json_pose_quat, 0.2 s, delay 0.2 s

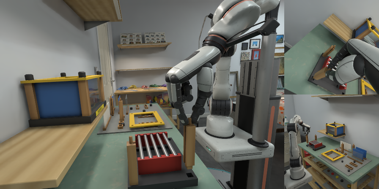R 449 454 204, -2 -1 -100, 100 0 -2, 0, tips 21 53 177, 23 78 178, 9 64 89, -15 60 80, -31 60 72. Base. Camera 599 813 342, -7 -98 -18, -100 8 -5
{"arm": {"position": [0.449, 0.454, 0.204], "rotation": [0.002, -0.707, -0.707, 0.011], "gripper": 0.000, "thumb": [0.021, 0.053, 0.177], "index": [0.023, 0.078, 0.178], "middle": [0.009, 0.064, 0.089], "ring": [-0.015, 0.060, 0.080], "little": [-0.031, 0.060, 0.072]}, "base": [0.000, 0.000, 0.000]}

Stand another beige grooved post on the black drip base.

{"arm": {"position": [0.449, 0.454, 0.187], "rotation": [0.005, -0.706, -0.708, 0.007], "thumb": [0.023, 0.065, 0.173], "index": [0.025, 0.066, 0.174], "ring": [-0.015, 0.061, 0.079], "little": [-0.030, 0.059, 0.073]}}
